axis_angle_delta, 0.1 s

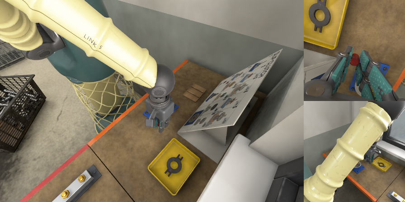R 687 -73 101, 0 0 -100, -100 -4 0, 19. Base. Camera 874 -261 588, -47 40 -79, 71 70 -7

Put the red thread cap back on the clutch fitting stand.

position: -1.5 1.7 3.7; rotation: -0.49 0.86 -0.11 0.2; gripper: 1.0
base: 0.0 0.0 0.0
